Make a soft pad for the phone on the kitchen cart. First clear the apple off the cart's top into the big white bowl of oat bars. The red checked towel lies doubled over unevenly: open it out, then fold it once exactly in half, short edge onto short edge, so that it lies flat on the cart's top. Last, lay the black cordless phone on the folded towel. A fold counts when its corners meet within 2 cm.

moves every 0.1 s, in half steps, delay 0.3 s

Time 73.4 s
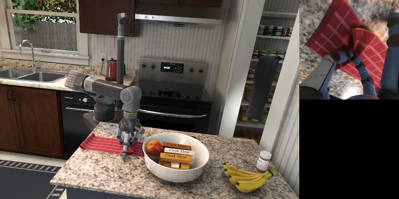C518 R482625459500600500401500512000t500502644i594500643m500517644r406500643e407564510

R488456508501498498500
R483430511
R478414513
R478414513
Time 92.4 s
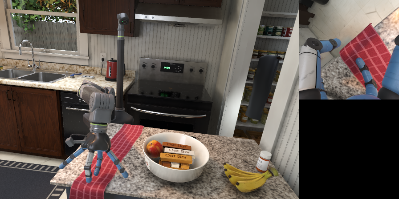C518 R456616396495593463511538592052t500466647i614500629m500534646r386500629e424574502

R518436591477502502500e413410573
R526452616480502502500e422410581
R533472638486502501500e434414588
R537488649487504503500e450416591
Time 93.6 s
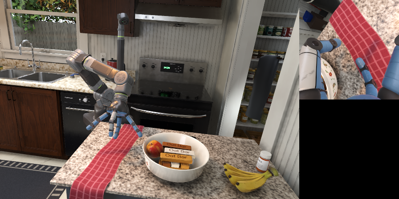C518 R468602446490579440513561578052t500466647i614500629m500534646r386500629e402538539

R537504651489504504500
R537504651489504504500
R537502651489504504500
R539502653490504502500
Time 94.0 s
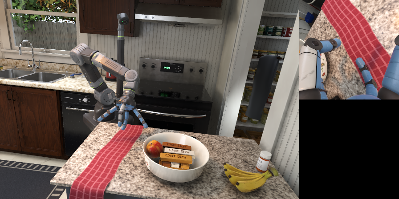C518 R474603470487576436515565574052t500466647i614500629m500534646r386500629e403532550

R539502653490504502500
R539502653490504502500e541486501
R539502653490506502500e557490485
R540504651489506501500e573490475
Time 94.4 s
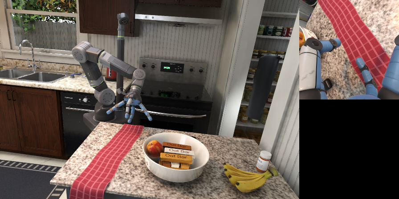C518 R480603494484571432515570570052t500466647i614500629m500534646r386500629e405530554

R536518637487506503500e588484498
R532538618487504503500e596476528
R521560580e587476542
R509576542e573480550
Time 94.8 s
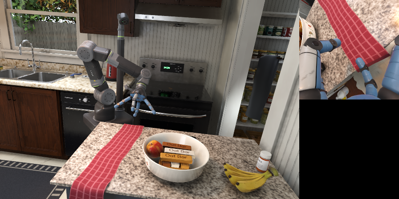C518 R486604517482567428516575565052t500466647i614500629m500534646r386500629e415528552

R501576508e554486548
R496568489
R496548483
hold
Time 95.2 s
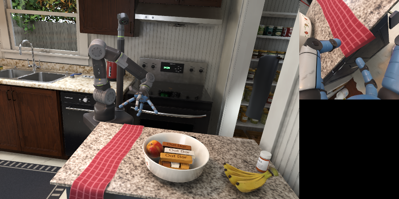C518 R489612529480563425516578561052t500466647i614500629m500534646r386500629e425525557

hold
hold
hold
R498508490
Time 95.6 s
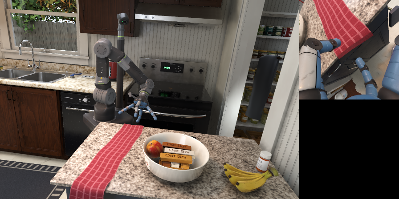C518 R488621528480563425516578561052t500466647i614500629m500534646r386500629e431523564

R494516482
R492524472
R489528470
R489528470
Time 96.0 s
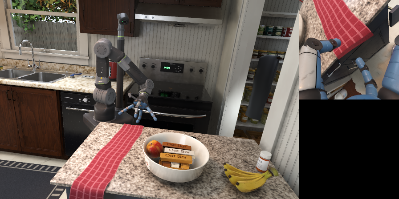C518 R488621527480563425517578561052t500466647i614500629m500534646r386500629e431523564

R490526471
hold
hold
hold
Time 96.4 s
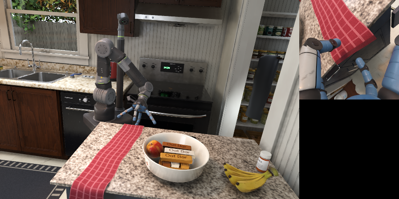C518 R486626522480563425517578561052t500466647i614500629m500534646r386500629e433523568

hold
hold
Rt500505500m500495500
hold
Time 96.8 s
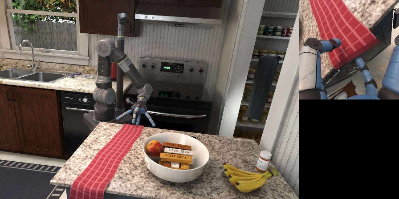C518 R486627520480563425517578561052t500466647i614500629m500534646r386500629e434523569

Rt500505500
Rt500505500m500495500
Rt500505500m500495500
Rt500505500
Rt500505500m500495500
Rt500505500m500495500
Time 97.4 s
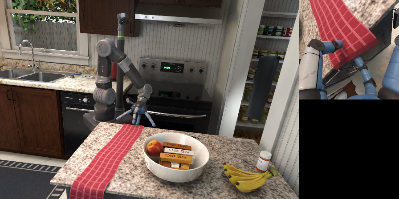C518 R486627520480563425517578561039t500473647i614500629m500528646r386500629e434523569

Rt500505500m500495500
Rt500505500m500495500
Rt500505500m500495500
Rt500505500m500495500
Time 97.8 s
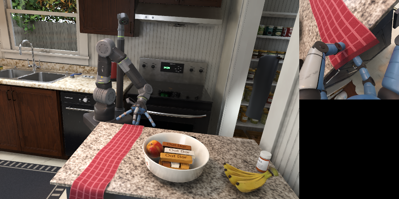C518 R486627520480563425517578561027t500479647i614500629m500522647r386500629e434523569

Rt500505500m500495500
Rt500505500m500495500
Rt500505500m500495500
Rt500505500m500495500
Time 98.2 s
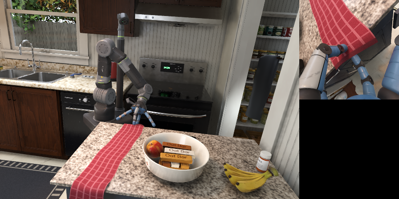C518 R486627520480563425517578561016t500486647i614500629m500517647r386500629e434523569

Rt500505500m500494500
Rt500505500m500494500
Rt500506499m500493499
Rt500501499m500492499
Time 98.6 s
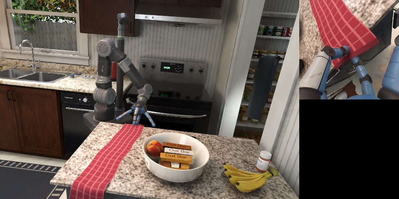C518 R486627520480563425517578561006t500491647i614500629m500512647r386500629e434523569

Rm500489500
Rt500508496m500488496
R498502499t500517492i496500503m500479486r504500503
Ri494500505m500481485r506500505
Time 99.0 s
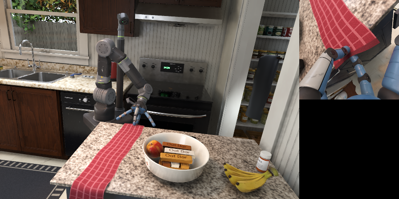C518 R486627520480563425517578561003t500492648i614500629m500510649r386500629e434523568

Rt500511495i494500505m501487491r506500505
Rt500510495i495500504r505500504
Rt500511495i495500503m501483491r504500503
Rt500512494i496500503m500482489r504500503
